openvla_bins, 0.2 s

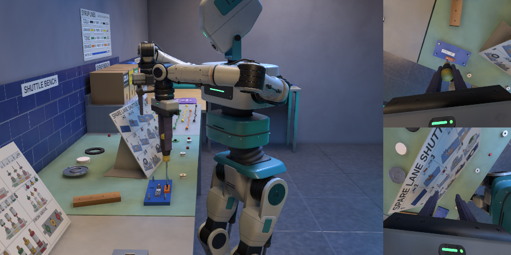R -181 -67 1571, 1 97 24, 96 -7 27, 54. L -91 64 1292, 1 97 24, -49 -21 85, 29. Base. Camera 565, -1 -97 -24

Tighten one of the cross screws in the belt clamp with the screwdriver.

128 128 128 128 128 128 108 128 128 128 127 43 106 0 128 128 128
